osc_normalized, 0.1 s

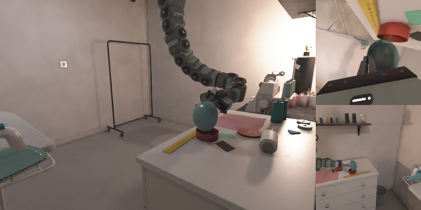R 359 331 117, 94 -30 -17, 19 86 -47, 5. Base. Camera 1018 693 296, -73 -65 -22, -66 75 -2

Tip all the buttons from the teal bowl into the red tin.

[0.000, 0.000, 0.000, 0.000, 0.000, 0.000, 1.00, 0.000, 0.000, 0.000]
